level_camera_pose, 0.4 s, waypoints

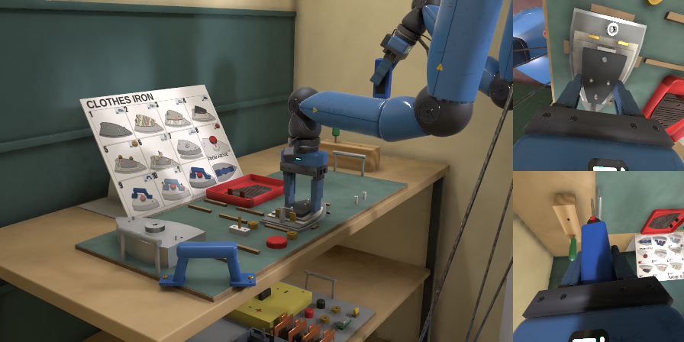R 340 138 1528, -45 86 22, -44 0 -90, 46. L 107 385 1173, 0 100 0, -81 0 59, 58. Base. Camera 427, 0 26 97, 100 -1 0
R585535632455586522456500410046 L527596543500600500419500559058 B500500500

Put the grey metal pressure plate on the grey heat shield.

R585534632455586522456500410036 L527596543500600500419500559072
